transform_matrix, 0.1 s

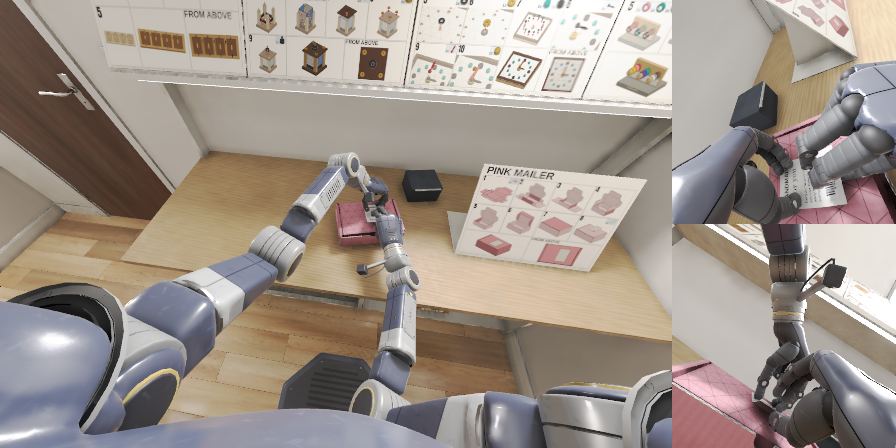R 583 -59 870, 79 21 -57, 55 15 82, 16, tips 15 30 124, 24 60 125, 7 61 125, -10 41 59, -22 41 54. L 645 -48 859, 1 0 -100, -53 85 0, 29, tips 15 -24 124, 24 -68 125, 6 -68 125, -10 -40 66, -21 -39 60. Base. Camera 104 11 1472, 59 8 -81, 14 -99 0
right matrix: -0.255 0.552 0.794 0.583 0.967 0.150 0.207 -0.059 -0.004 0.820 -0.572 0.870; gripper: 0.016; thumb: 0.015 0.030 0.124; index: 0.024 0.060 0.125; middle: 0.007 0.061 0.125; ring: -0.010 0.041 0.059; little: -0.022 0.041 0.054
left matrix: -0.851 -0.525 0.007 0.645 -0.525 0.851 0.001 -0.048 -0.007 -0.003 -1.000 0.859; gripper: 0.029; thumb: 0.015 -0.024 0.124; index: 0.024 -0.068 0.125; middle: 0.006 -0.068 0.125; ring: -0.010 -0.040 0.066; little: -0.021 -0.039 0.060
base: 0.000 0.000 0.000

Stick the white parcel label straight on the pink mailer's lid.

right matrix: -0.255 0.554 0.793 0.584 0.967 0.150 0.207 -0.059 -0.004 0.819 -0.574 0.869; gripper: 0.020; thumb: 0.015 0.026 0.124; index: 0.024 0.061 0.125; middle: 0.007 0.062 0.125; ring: -0.010 0.041 0.063; little: -0.022 0.040 0.056
left matrix: -0.851 -0.526 0.003 0.643 -0.526 0.851 -0.002 -0.047 -0.001 -0.003 -1.000 0.849; gripper: 0.027; thumb: 0.014 -0.027 0.124; ring: -0.010 -0.040 0.067; little: -0.021 -0.039 0.059
